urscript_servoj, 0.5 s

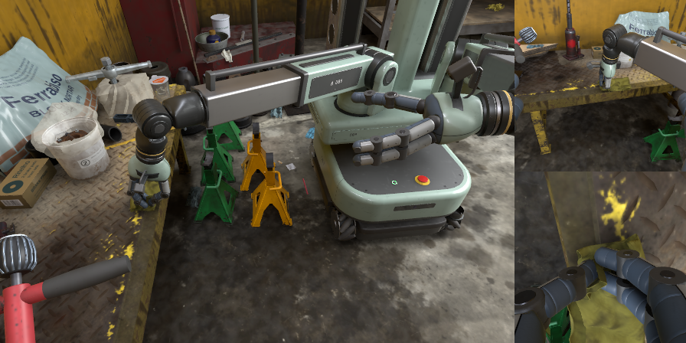R joints 58 97 236 -10 -82 35, 387 -800 469, -1 -31 -95, -6 -95 31, 0, tips 0 -9 146, 12 4 147, -12 4 147. L joints -29 106 244 76 -81 19, 540 -369 759, -27 -95 -18, -96 28 0, 126, tips 0 75 145, 12 -74 147, -12 -74 147. Torso joints 106. Camera 916 -546 1024, -73 3 -68, 8 100 -4
servoj([1.0195, 1.7017, 0.236, -0.1770, -1.4399, 0.6156]) # right
rq_move(255) # right
set_thumb([0.000, -0.009, 0.146]) # right
set_index([0.012, 0.004, 0.147]) # right
set_middle([-0.012, 0.004, 0.147]) # right
servoj([-0.5053, 1.8567, 0.244, 1.3351, -1.4100, 0.3244]) # left
rq_move(0) # left
set_thumb([0.000, 0.075, 0.145]) # left
set_index([0.012, -0.074, 0.147]) # left
set_middle([-0.012, -0.074, 0.147]) # left
set_torso([0.106])

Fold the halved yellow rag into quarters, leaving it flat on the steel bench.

servoj([1.0192, 1.6968, 0.236, -0.1788, -1.4381, 0.6175]) # right
set_thumb([0.000, -0.007, 0.145]) # right
set_index([0.012, 0.010, 0.147]) # right
set_middle([-0.012, 0.005, 0.145]) # right
